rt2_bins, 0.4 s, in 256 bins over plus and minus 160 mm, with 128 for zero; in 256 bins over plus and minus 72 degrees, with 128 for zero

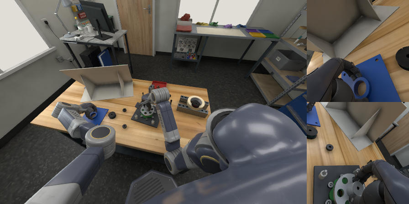R 483 -211 889, 0 0 -100, 100 2 0, 24, tips 16 27 124, 23 65 125, 6 66 126, -10 43 56, -22 42 51. L 661 124 822, 0 0 -100, -88 47 0, 45, tips 15 -15 124, 24 -74 125, 6 -75 125, -10 -43 56, -22 -42 51. Base. Head -30 50. Camera 101 -39 1437, 56 -32 -76, -50 -87 0

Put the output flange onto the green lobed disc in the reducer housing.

0 128 128 126 128 128 130 231 128 128 128 128 128 128 128 128 128 128 128 128 128 128 128 128 128 128 128 128 128 176 128 128 128 128 128 128 128 128 128 128 128 128 128 128 128 128 128 128 128 128
